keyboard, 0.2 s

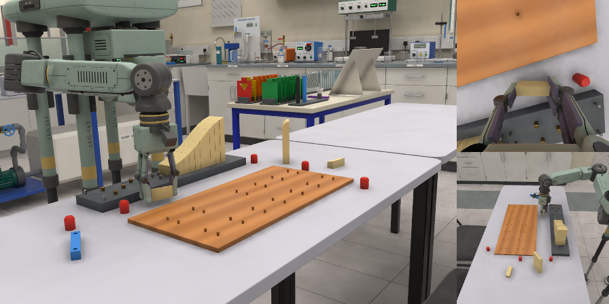R -164 303 994, 0 100 -1, -85 0 -53, 53. Base. Camera 1081, -1 22 98, 100 4 0

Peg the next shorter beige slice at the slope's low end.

> a1 r25 w6 q10 x14
